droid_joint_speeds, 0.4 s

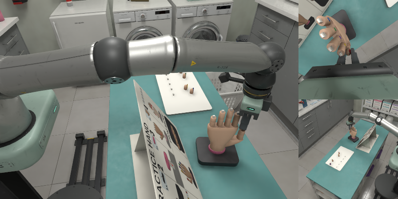R joints 15 75 39 32 -38 79 -141, 770 -76 155, 1 -1 -100, 57 82 0, 16. Torso joints 594. Base. Camera 449 -473 623, 6 77 -64, 99 -12 -5

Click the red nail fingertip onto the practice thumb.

[-0.01, 0.03, -0.01, -0.02, 0.00, -0.01, -0.01, 1.00, 0.000, 0.000, 0.000, 0.000]
